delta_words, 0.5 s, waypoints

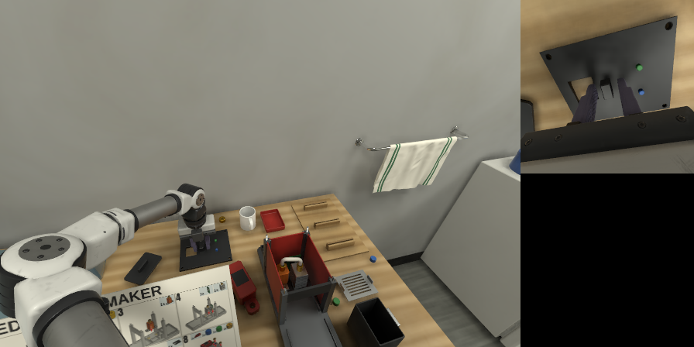R -202 657 513, 0 100 0, 97 0 24, 32. Base. Camera 679, 0 57 82, 100 0 0

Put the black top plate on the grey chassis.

R right 0 tipaway 0 close 32 B500500500
